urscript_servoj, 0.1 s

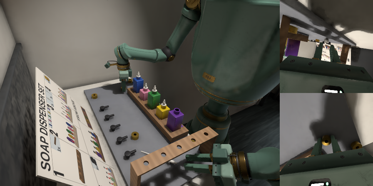R joints 8 19 1 99 67 -131 69, 379 -345 26, 0 0 -100, -34 -94 0, 29. L joints 13 58 -55 102 -56 8 -88, 392 192 52, 55 -69 -47, 78 62 0, 23. Torso joints 452. Base. Camera 687 368 493, -42 -73 -54, -88 48 4
servoj([0.1374, 0.3314, 0.0219, 1.7288, 1.1693, -2.2867, 1.2129]) # right
rq_move(188) # right
servoj([0.2220, 1.0051, -0.9682, 1.7887, -0.9729, 0.1463, -1.5405]) # left
rq_move(201) # left
set_torso([0.452])
set_base([0.000, 0.000, 0.0000])

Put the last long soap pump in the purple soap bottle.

rq_move(254) # right
servoj([0.2779, 0.9709, -1.0247, 1.7529, -0.9853, 0.1286, -1.5133]) # left
set_base([0.000, 0.000, -0.0004])
